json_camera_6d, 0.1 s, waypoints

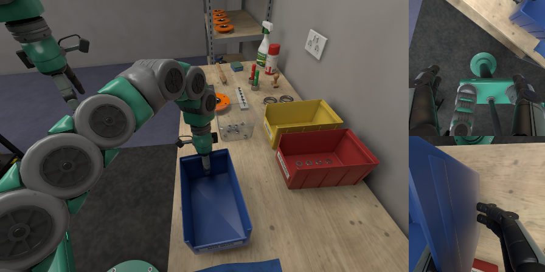R 7 111 612, 11 86 51, -13 -49 86, 0, tips 0 -8 145, 12 6 146, -12 5 145. L -308 -82 451, 8 71 70, 54 56 -63, 126, tips 0 75 145, 12 -74 147, -12 -74 147. Camera 1484, -8 -71 -70
{"right": {"position": [0.007, 0.111, 0.612], "rotation": [-0.986, 0.158, -0.053, -0.126, -0.492, 0.861], "gripper": 0.000, "thumb": [0.000, -0.008, 0.145], "index": [0.012, 0.006, 0.146], "middle": [-0.012, 0.005, 0.145]}, "left": {"position": [-0.308, -0.082, 0.451], "rotation": [0.838, -0.427, 0.340, 0.540, 0.559, -0.629], "gripper": 0.126, "thumb": [0.000, 0.075, 0.145], "index": [0.012, -0.074, 0.147], "middle": [-0.012, -0.074, 0.147]}}

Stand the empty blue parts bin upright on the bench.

{"right": {"position": [0.007, 0.113, 0.614], "rotation": [-0.986, 0.156, -0.056, -0.127, -0.495, 0.860], "gripper": 0.001, "thumb": [0.000, 0.022, 0.126], "index": [0.012, -0.017, 0.133], "middle": [-0.012, -0.019, 0.131]}, "left": {"position": [-0.308, -0.082, 0.451], "rotation": [0.838, -0.427, 0.340, 0.540, 0.560, -0.629], "gripper": 0.126, "thumb": [0.000, 0.075, 0.145], "index": [0.012, -0.074, 0.147], "middle": [-0.012, -0.074, 0.147]}}
